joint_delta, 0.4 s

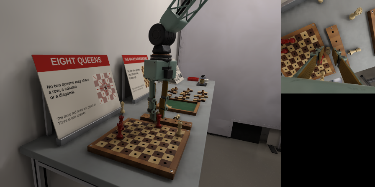R joints 18 62 74 0 44 11, 935 -300 912, 0 0 -100, -50 -87 0, 40. Torso joints 266. Camera 716 395 1181, 39 -89 -24, -91 -41 4

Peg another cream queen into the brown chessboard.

R500500501500497500460
